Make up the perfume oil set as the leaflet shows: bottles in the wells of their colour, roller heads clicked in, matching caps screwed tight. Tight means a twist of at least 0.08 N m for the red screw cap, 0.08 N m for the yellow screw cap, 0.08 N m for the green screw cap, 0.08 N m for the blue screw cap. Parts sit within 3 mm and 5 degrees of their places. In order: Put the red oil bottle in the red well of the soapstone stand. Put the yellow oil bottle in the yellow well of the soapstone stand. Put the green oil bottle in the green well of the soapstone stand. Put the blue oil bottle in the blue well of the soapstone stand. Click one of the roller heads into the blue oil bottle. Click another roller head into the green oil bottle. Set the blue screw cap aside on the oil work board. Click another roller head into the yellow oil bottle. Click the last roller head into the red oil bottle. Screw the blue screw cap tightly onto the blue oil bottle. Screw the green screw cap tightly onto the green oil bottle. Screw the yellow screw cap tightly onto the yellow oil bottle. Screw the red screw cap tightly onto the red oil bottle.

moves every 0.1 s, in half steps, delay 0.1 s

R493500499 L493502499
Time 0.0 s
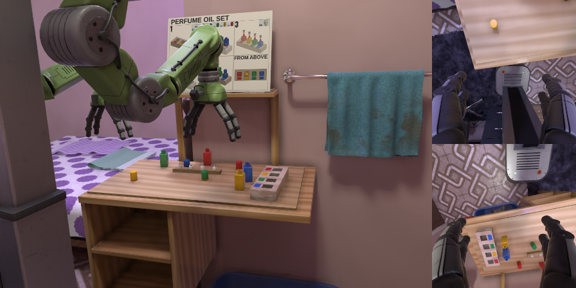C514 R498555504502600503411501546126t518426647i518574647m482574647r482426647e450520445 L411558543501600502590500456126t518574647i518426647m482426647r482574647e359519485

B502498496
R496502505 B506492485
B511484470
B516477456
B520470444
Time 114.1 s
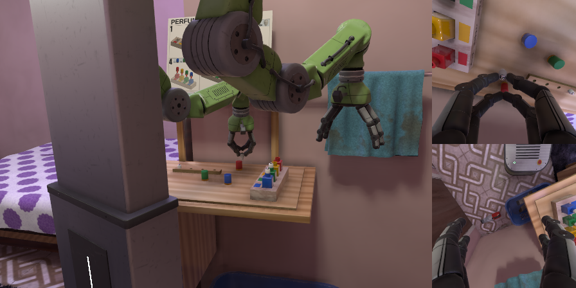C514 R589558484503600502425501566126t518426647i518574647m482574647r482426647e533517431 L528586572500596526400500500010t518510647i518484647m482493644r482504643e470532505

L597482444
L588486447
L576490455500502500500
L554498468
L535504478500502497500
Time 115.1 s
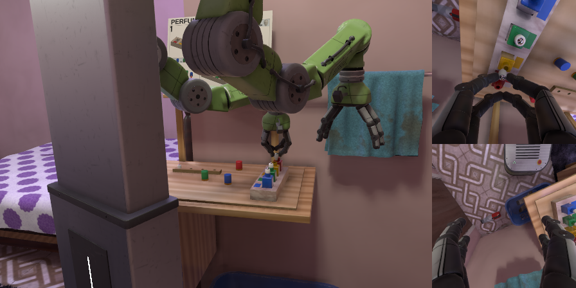C514 R589558484503600502425501566126t518426647i518574647m482574647r482426647e533517431 L552584558501597526400500502010t518510647i518484647m482493644r482504643e484527504

hold
L493502499
L487504499
L487506499
L492506501
L496506502
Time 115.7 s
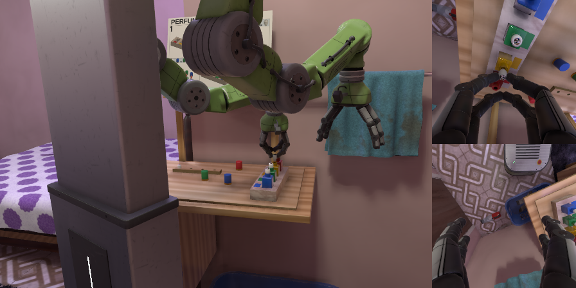C514 R589558484503600502425501566126t518426647i518574647m482574647r482426647e533517431 L550585559501597526400501502010t518510647i518484647m482493644r482504643e482528504

L497506500
L498506499
L497508497
L494506498
hold
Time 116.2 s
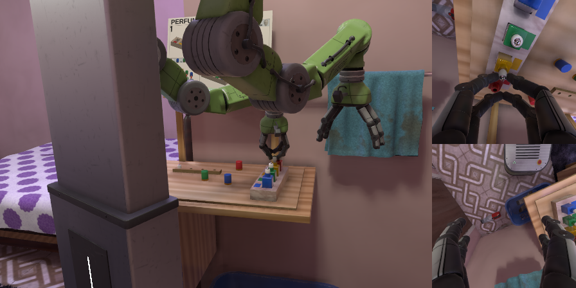C514 R589558484503600502425501566126t518426647i518574647m482574647r482426647e533517431 L550586559501597526400501502010t518510646i518484647m482493644r482504643e482528504

hold
hold
L497510500
L496516499
L496518499
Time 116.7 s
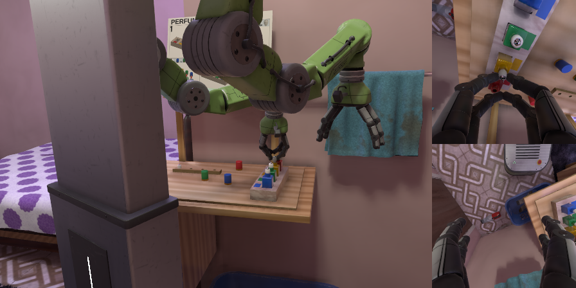C514 R589558484503600502425501566126t518426647i518574647m482574647r482426647e533517431 L550587559502597526400501502009t518510646i518485646m482493644r482504643e482528504

L496520499
L494522498
L494522498i500523490m500514493
L494518498
Li500524489m500515492r500485492
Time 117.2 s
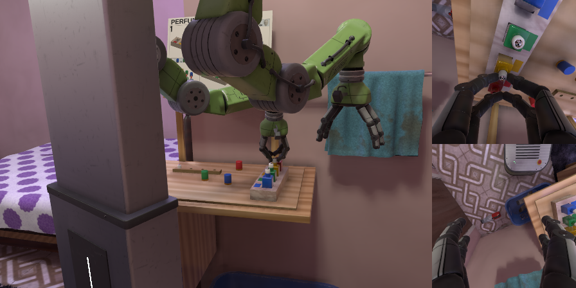C514 R589558484503600502425501566126t518426647i518574647m482574647r482426647e533517431 L550589559502597526400501503009t518510646i518485646m482493644r482504643e482528504

Lt500484493i500525489m500516492
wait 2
L494506498
L494498498t501488494i500519492m500512494r500488494
L496496499t500496498i500507498m500504498r500496498
L496498499t500501500i500500499m500499500r500501500
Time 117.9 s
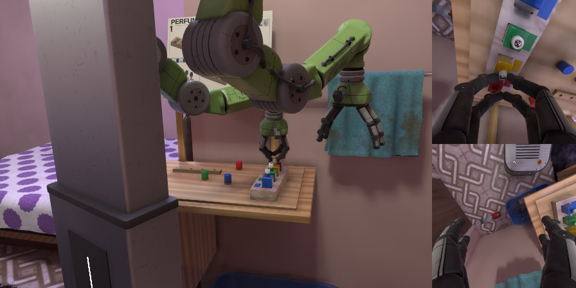C514 R589558484503600502425501566126t518426647i518574647m482574647r482426647e533517431 L550588559501597526400501502010t518511647i518484646m482493644r482504644e482528504

Li500499500m500499500r500501500
Lt500501500i500499500m500499500r500502500
Lt500502500i500499500m500498500r500502500
Lt500507500i500495500m500494501r500508501
Lt500508500i500492500m500491502r500511502
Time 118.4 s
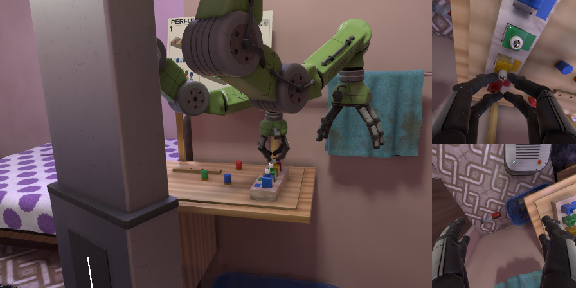C514 R589558484503600502425501566126t518426647i518574647m482574647r482426647e533517431 L549588559501597526400500502018t518515647i518481646m482489644r482509644e482528504

Li500494500m500491502r500511502
Li500498500
Li500501500m500496501r500504501
Li500503500r500503501
Li500503500
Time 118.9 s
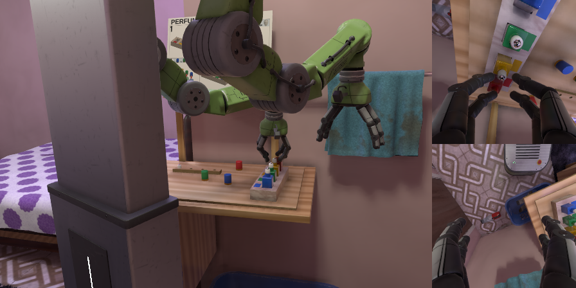C514 R589558484503600502425501566126t518426647i518574647m482574647r482426647e533517431 L550588559501597526400500502028t518521647i518477646m482480647r482520646e482528504

Lr500501500
hold
L497496500
L492484503
L484472510500502500500
L459476523500504500500
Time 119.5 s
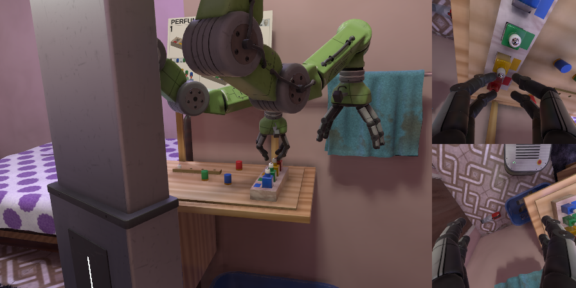C514 R589558484503600502425501566126t518426647i518574647m482574647r482426647e533517431 L549586559501597526400501503026t518521647i518479646m482480647r482521647e482528504

L433488534500506500500
L412502546500506500500
L404510552500508500500t500501500i500499500m500498500r500501500
L397514551499508502500
L397514548502508501500r500501500
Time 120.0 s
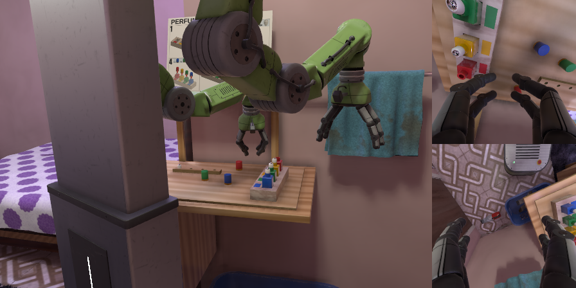C514 R589558484503600502425501566126t518426647i518574647m482574647r482426647e533517431 L527586572503597525400501509027t518521647i518478646m482478647r482521647e469533504

L397516545502508501500
L397518543502508501500
L398518544502508501500
L401518547502508501500
L406518548500508500500
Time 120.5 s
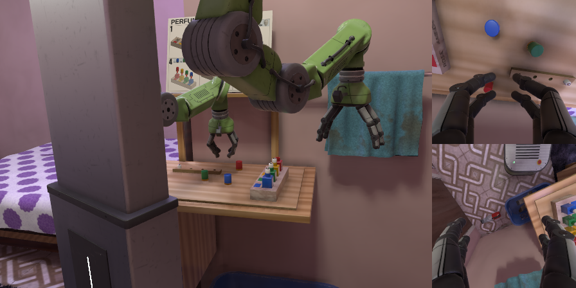C514 R589558484503600502425501566126t518426647i518574647m482574647r482426647e533517431 L502590585505597526401501517028t518522647i518478646m482478647r482522647e458535504

L406516548500508500500
L406512548502508501500
L405510545502508501500
L407510543502508501500
L409510543502506501500
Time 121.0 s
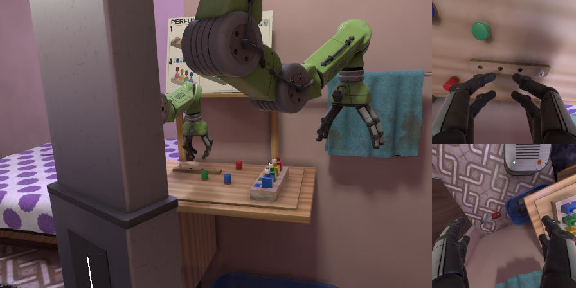C514 R589558484503600502425501566126t518426647i518574647m482574647r482426647e533517431 L478594598507597525403501525028t518522647i518478646m482478647r482522647e452535508

L418510540502506501500
L427514532500506503500
L448516523
L468514515
L488510505500500500500
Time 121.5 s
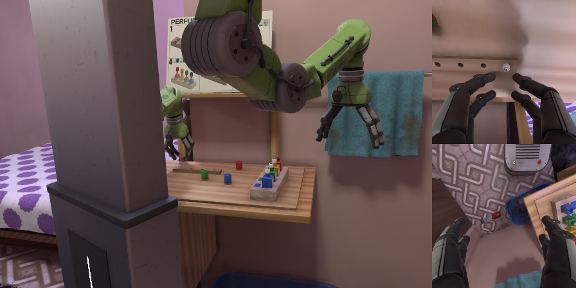C514 R589558484503600502425501566126t518426647i518574647m482574647r482426647e533517431 L462599606508597524404500528028t518522647i518478646m482478647r482522647e448534515

L497502500
hold
hold
hold
hold
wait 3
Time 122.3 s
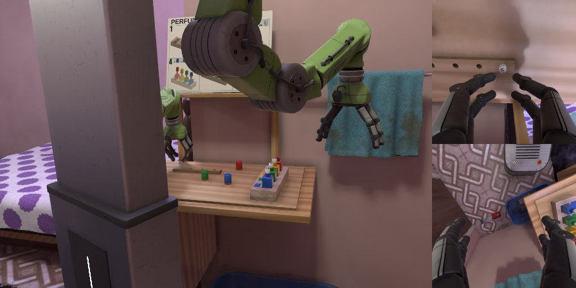C514 R589558484503600502425501566126t518426647i518574647m482574647r482426647e533517431 L461599606508597524404500529028t518522647i518478646m482478647r482522647e448534515

hold
L504512495
L505526497501500498500
L504532495
L500526497
L500514500
hold
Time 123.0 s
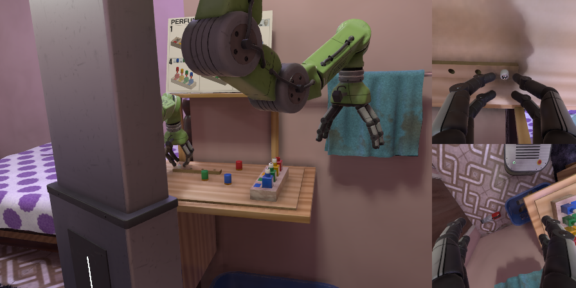C514 R589558484503600502425501566126t518426647i518574647m482574647r482426647e533517431 L462605606508597525404501529028t518521647i518478646m482478647r482522647e448534515

hold
Lt500497500i500502500m500503500r500497500
Lt500495500i500504500m500505500r500495500
Lm500505500r500495500
Lt500495500i500504500m500505500r500495500
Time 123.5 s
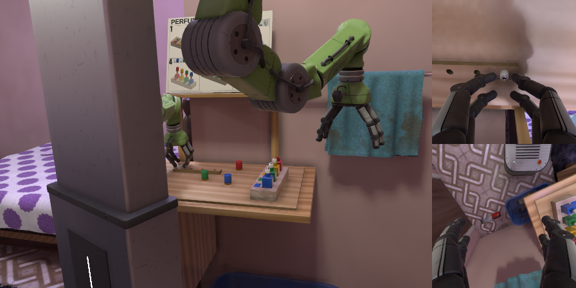C514 R589558484503600502425501566126t518426647i518574647m482574647r482426647e533517431 L462605606508597525404501529021t518518647i518481646m482482647r482518647e448534516

Lt500495500i500504500m500505500r500495500
Lt500495500i500504500m500505500r500495500
Lt500495500i500504500m500505500r500495500
Lt500496500i500504500m500504500r500496500
Lt500490496i500514495m500513494r500487494
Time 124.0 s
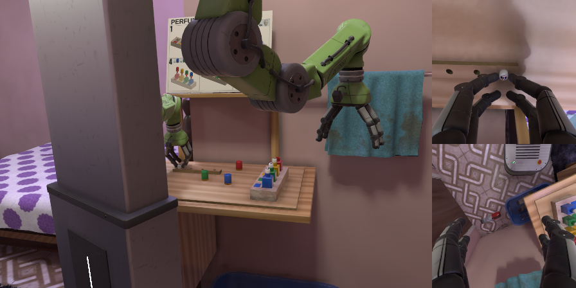C514 R589558484503600502425501566126t518426647i518574647m482574647r482426647e533517431 L462605606508597525404501529013t518513647i518484647m482488647r482512647e448534516

Lt500481490i500527486m500525486r500475486
Lt501478487i500531482m500527483r500473483
L500498497t501481490i500527486m500521488r500479488
L501486496i500527485
L505472494t500480489i500530484m500523486r500477486
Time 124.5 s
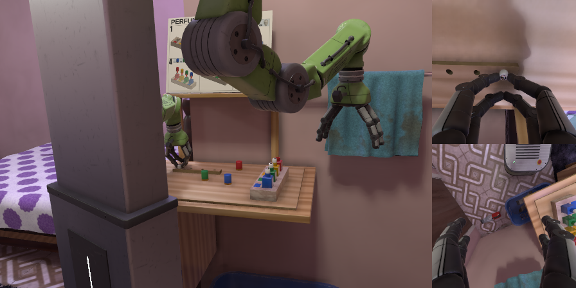C514 R589558484503600502425501566126t518426647i518574647m482574647r482426647e533517431 L462605606508597525404501529009t519511646i518486646m482495644r482505644e448534515

L525468490t500479489i500530483m500524485r500476485
L548472484
L572474478
L592474474
L600476465
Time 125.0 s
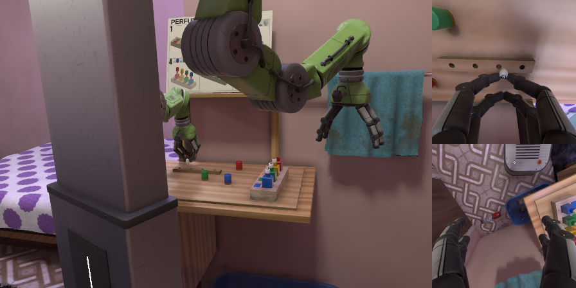C514 R589558484503600502425501566126t518426647i518574647m482574647r482426647e533517431 L473598603508596525404501529009t518511646i518486646m482495644r482505643e451534513

L602476459
L606474457
L609474460
L612476462
L611476464
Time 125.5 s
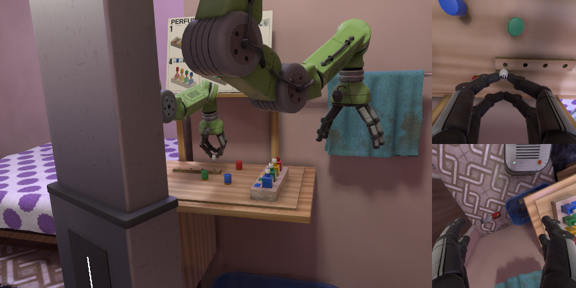C514 R589558484503600502425501566126t518426647i518574647m482574647r482426647e533517431 L504592591508596525404500528009t519511646i518486646m482495644r482505643e460534509

L608476464
L605474461
L604472460
L604474460
L604474463
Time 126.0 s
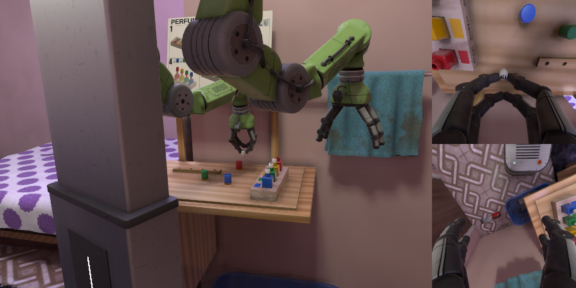C514 R589558484503600502425501566126t518426647i518574647m482574647r482426647e533517431 L532585581508596525404500528009t519511646i518486646m482495644r482505643e473529511

L601476466
L594482468
L582490470
L558500476
L536502483
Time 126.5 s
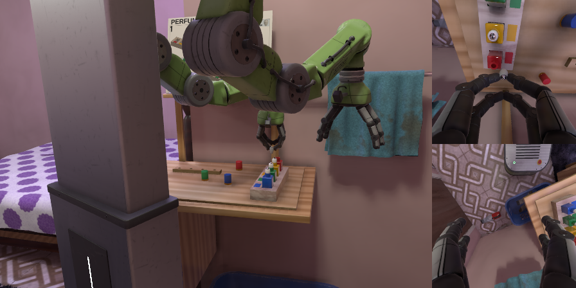C514 R589558484503600502425501566126t518426647i518574647m482574647r482426647e533517431 L554582573508597525404500528009t519511646i518486646m482495644r482505643e486522512

L515502492
hold
hold
hold
hold
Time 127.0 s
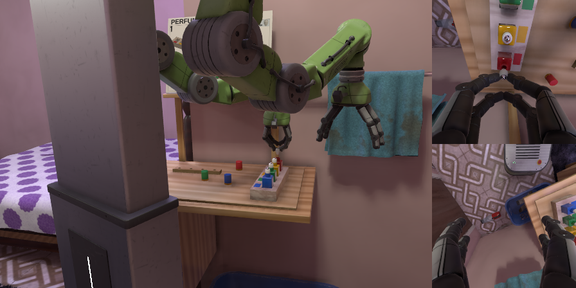C514 R589558484503600502425501566126t518426647i518574647m482574647r482426647e533517431 L556583572508597525404501529009t519511646i518486646m482495644r482505643e488522512

Li501530483r500477486
Li501530483
L497498497i501530483
L496498499i501530483
Lt500480489i501530482
Li501530482
Li502530483r500477485
Lt500479489i502531483r500476485
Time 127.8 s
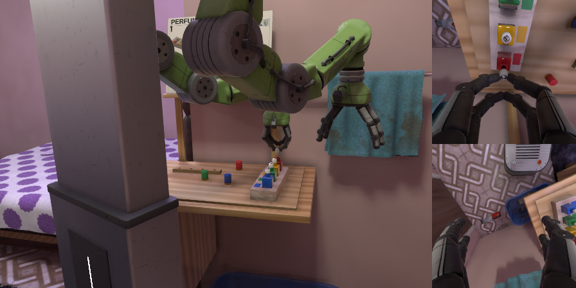C514 R589558484503600502425501566126t518426647i518574647m482574647r482426647e533517431 L556583572508597525404501529009t518511646i518487645m482495644r482505643e488522512

L498500499t500478488i502531482m500525484r500475484
L499504502i502531482
L497510503i502531482
L499514502i502531482
L498514499i502531482
L498510499i502531482
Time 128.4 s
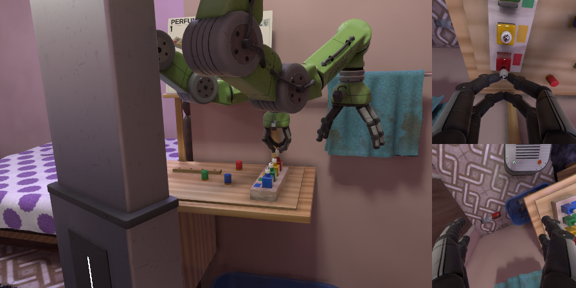C514 R589558484503600502425501566126t518426647i518574647m482574647r482426647e533517431 L556585572508597525404501529009t518511646i518487645m482495643r482505643e488522513

L498508499i502531482
L497508500i502531482
L496508499i502531482
Li502532482
Li502532482
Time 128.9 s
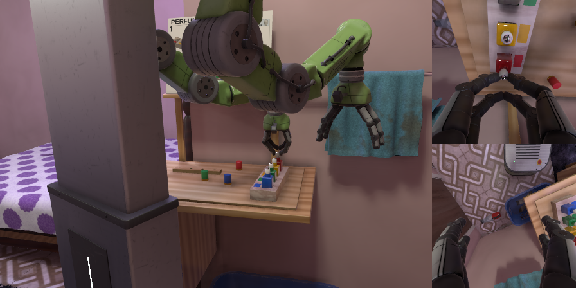C514 R589558484503600502425501566126t518426647i518574647m482574647r482426647e533517431 L556587572508596525404501529008t518511646i518487645m482495643r482505643e488522513

Li502532481
Li502532481
L497506497i502532482
L497514497i502532482
L497520497i502532482
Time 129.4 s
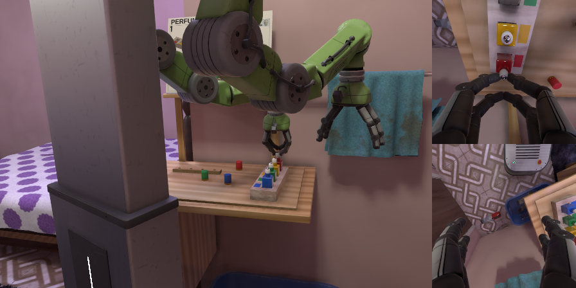C514 R589558484503600502425501566126t518426647i518574647m482574647r482426647e533517431 L556587572508597525404501529008t518511646i518487645m482495643r482505643e488522513

L496522499i502532481
L494524498i502533481m500526483r500474483
L497520497t500477488i502533481m500527483
L497520497t500477487i502533480m500528482r500473482
Lt500476487i502534480m500528481r500472481
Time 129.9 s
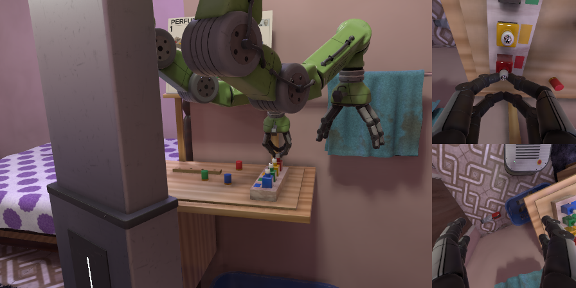C514 R589558483503600502425501566126t518426647i518574647m482574647r482426647e533517431 L557589573509596525404501529008t518511645i518487645m482495643r482505643e489521514

Lt500475486
Li500534480m500529481
hold
hold
L496508499
L496498499t500480490i500527486m500523486r500478486
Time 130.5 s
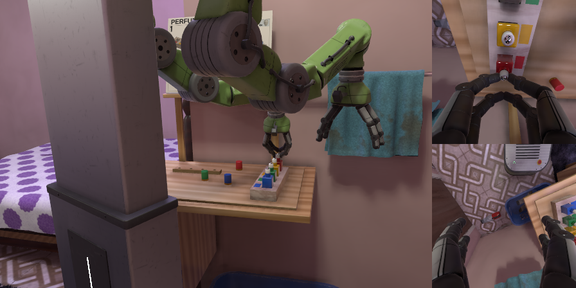C514 R589558484503600502425501566126t518426647i518574647m482574647r482426647e533517431 L556589572508597524404501529008t518511645i518487645m482495643r482505643e489521514

L496498499t500493497i500510496m500508496r500492496
Lt500501500i500501500m500499500r500501500
Lt500501500i500500499m500499500
Lt500501500i500499500m500499500r500501500
Lt500502500i500499500m500499500r500502500
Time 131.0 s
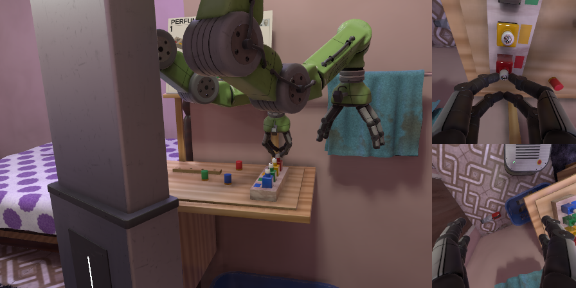C514 R589558484503600502425501566126t518426647i518574647m482574647r482426647e533517431 L556589572508597525404501529013t518514646i518485645m482493644r482507644e488522513

Lt500506500i500495500m500493500r500507500
Lt500507500i500493500m500490501r500510501
Lt500504501i500494501m500490502r500510502
Li500497501m500493502r500507502
Li500500501m500496501r500505501
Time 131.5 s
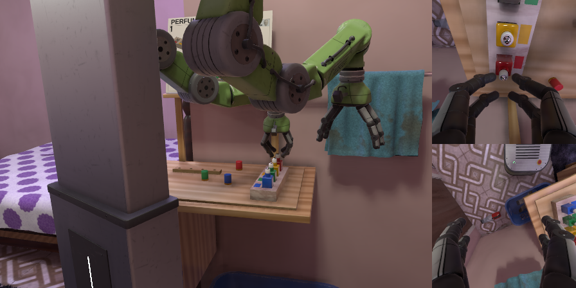C514 R589558484503600502425501566126t518426647i518574647m482574647r482426647e533517431 L556589573508597525404501529026t518520647i518478646m482482646r482518646e488522513

Lm500497501r500503501
Lt500501500
hold
hold
L494480498
L485464495499500502500
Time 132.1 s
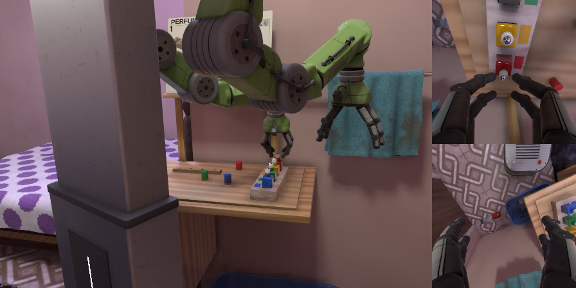C514 R589558484503600502425501566126t518426647i518574647m482574647r482426647e533517431 L556588572508597525404501529026t518521647i518479646m482479647r482521647e488522513

L467462490496500502500
L442476481490500502500t500503500i500497500m500497500r500503500
L418492479486500504500t500504500i500496500m500496500r500504500
L405508478485500505500m500496500
L399524476485500505500
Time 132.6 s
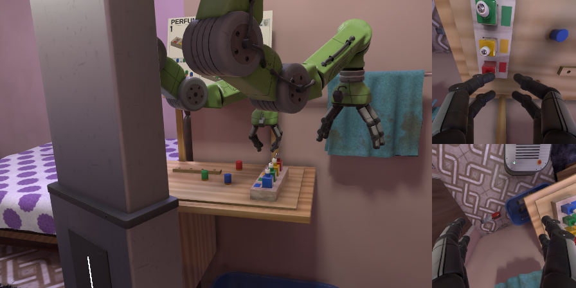C514 R589558484503600502425501566126t518426647i518574647m482574647r482426647e533517431 L540583568506598517404501529033t518525647i518476646m482476647r482524647e477528509

L399534470485500505500
L400540469483500507500
L406540471485500505500
L419538477488500505500
L433536479489500504500
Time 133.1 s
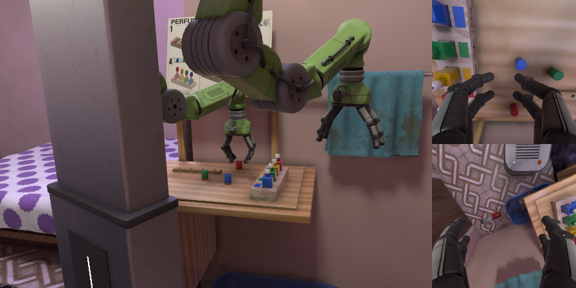C514 R589558484503600502425501566126t518426647i518574647m482574647r482426647e533517431 L516592562502600504404501529034t518525647i518475647m482475647r482525647e463534503

L452532485492500503500
L468526491
L484514497499500502500
hold
hold
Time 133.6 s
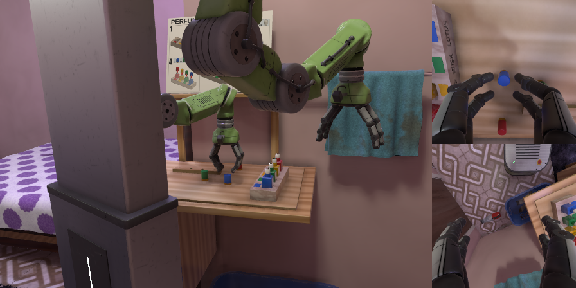C514 R589558484503600502425501566126t518426647i518574647m482574647r482426647e533517431 L509598560501600500404501529034t518525647i518475647m482475647r482525647e460535501

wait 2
L498512499t500498500i500501500m500501500r500499500
L497526500499500502500t500496499i500506499m500506499r500494499
L497532500t500498500i500502500m500502500r500498500
L500530500t500498500i500502500m500502500r500498500
L500528497t500495499i500506498m500507498r500494498
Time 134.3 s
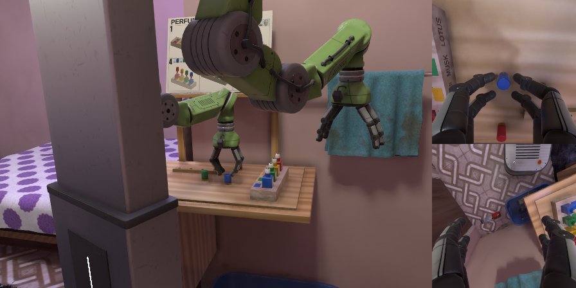C514 R589558484503600502425501566126t518426647i518574647m482574647r482426647e533517431 L509603560500600499404500529028t518522646i518478646m482478646r482522646e460536502

L500520497t500499500i500501500m500502500r500498500
Lt500496499i500506499m500506499r500494499
L498502499t500502501i500498501m500497501r500503501
Li500498501r500503501
Lt500499501i500500501m500501501r500499501
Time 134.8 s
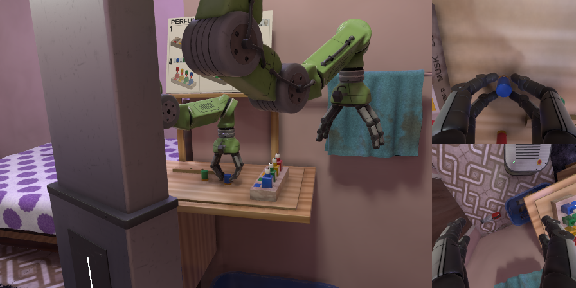C514 R589558484503600502425501566126t518426647i518574647m482574647r482426647e533517431 L509607560500600500404500529022t518520646i518481646m482481646r482518646e460536502

Lt500495500i500504500m500504500r500496500
Lt500494500m500505500r500495500
Lt500495500i500504500m500505500r500495500
Lt500495500i500504500m500505500r500496500
Lt500495500i500504500m500505500r500495500
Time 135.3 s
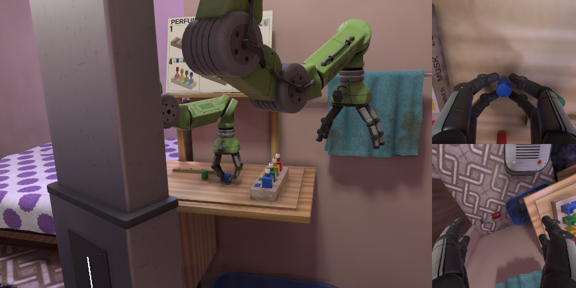C514 R589558484503600502425501566126t518426647i518574647m482574647r482426647e533517431 L509607560500600500404500529013t518514647i518485646m482486647r482514647e460536502

Lt500495500i500504500m500505500r500495500
Lt500495500i500504500m500505500r500495500
Lt500495500i500504500m500505500r500495500
Lt500496500i500504500m500506500r500495500
Li500505500r500500499
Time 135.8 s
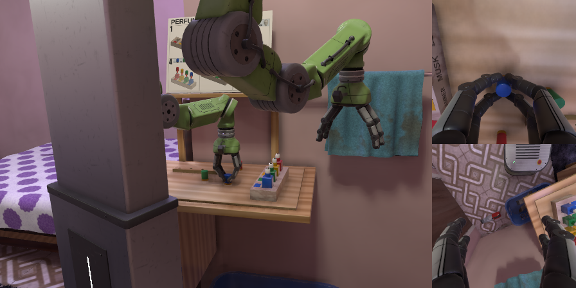C514 R589558484503600502425501566126t518426647i518574647m482574647r482426647e533517431 L509607560500600500404500529001t518507647i518490647m482491647r482508647e460536502

Li500505500r500501499
Lt500496499i500503499m500505498r500495499
Lt500493496i500507496m500509495r500489496
Lt500489495i500512494m500514493r500484494
L500496497500498500500i500514493m500515492r500485493
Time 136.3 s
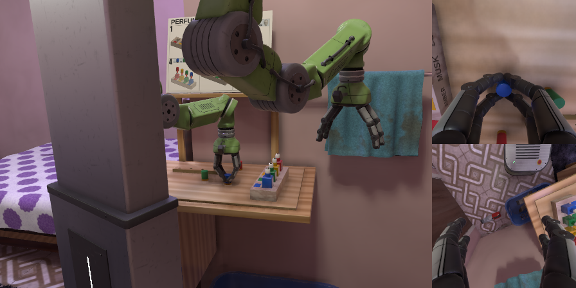C514 R589558484503600502425501566126t518426647i518574647m482574647r482426647e533517431 L509607560500600500404500529000t519505647i518492647m482494647r482506647e460536502

L502480494500494500500m500513494
L509462489500490500500i500510496m500512495r500489495
L524446476500476500500i500509496m500511495r500489495
L540438458500460500500t499495497i500508497m500509496r500490496
L553440445500448500500t499496498i500506497m500508496r500492496
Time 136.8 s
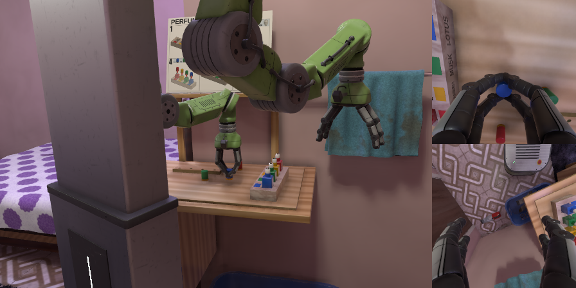C514 R589558484503600502425501566126t518426647i518574647m482574647r482426647e533517431 L513598557500600500401500516000t519502646i518495645m482497646r482504646e461536499

L562444440500442500500i500507497m500509496r500491496
L568444437498440499500t499495497i500508496m500510495r500490495
L568444434498438499500
L566448433498438499500
L562452435498440499500t499493497i500510495m500512494r500487494
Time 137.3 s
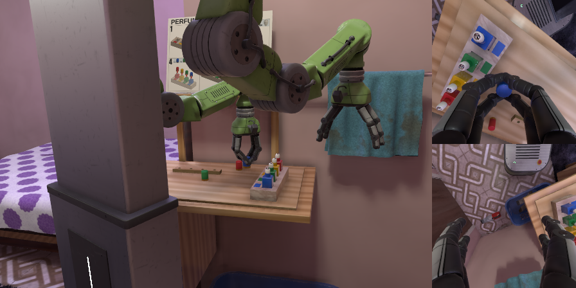C514 R589558484503600502425501566126t518426647i518574647m482574647r482426647e533517431 L529584541500600501407500464000t519502645i518496645m482498646r482504646e466534497

L553466442498446499500
L544484453500454500500
L529504467500468500500t499495497i500508497m500510495r500490495
L516516479498484499500m500509495
L504514490498494499500
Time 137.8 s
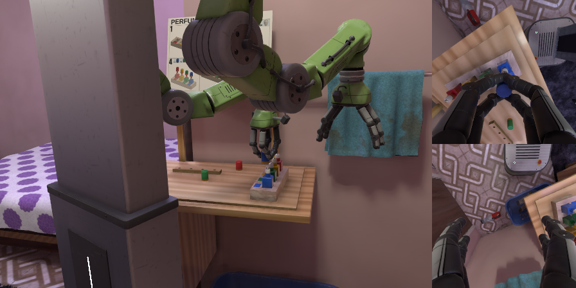C514 R589558484503600502425501566126t518426647i518574647m482574647r482426647e533517431 L540580528500600501428501431000t519502645i518496645m482498646r482504646e472533495

Lt499493497i500510495m500512494r500487494
hold
hold
Lt499495498i500508497m500509496r500490495
Lt499496498i500507497m500508496r500491495
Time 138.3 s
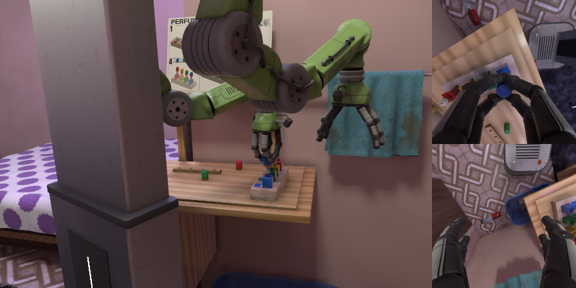C514 R589558484503600502425501566126t518426647i518574647m482574647r482426647e533517431 L541581528500600501429501430000t519501646i518496645m482498646r482504647e471533495

Li500506498m500507497r500492496
Lt499496498
Li500507496m500508496r500490495
L498504499i500506497m500507497r500491496
L498510496
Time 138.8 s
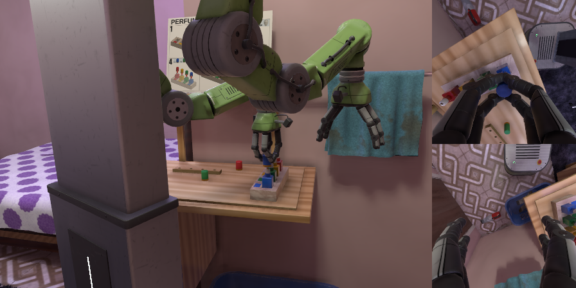C514 R589558484503600502425501566126t518426647i518574647m482574647r482426647e533517431 L541581528500600501429501430000t519502646i518496645m482498646r482504646e471534495

L498516496t499495498i500507497m500509496r500490496
L498518499t499496498i500506497m500507496r500491496
L498520499t499497499i500505498m500506497r500492497
L498518499
L498516499t499497498i500506498r500492496
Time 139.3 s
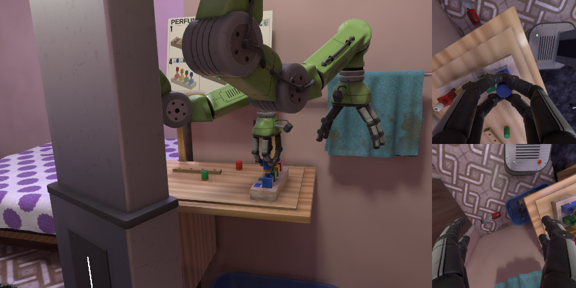C514 R589558484503600502425501566126t518426647i518574647m482574647r482426647e533517431 L541586527500600500429500430000t519501646i518495645m482498646r482504647e471535495

L499512502t499499499i500503499m500504498r500495497
L499506502r500494497
Lt499496498i500507497m500507496r500491496
Lm500508496r500490495
hold
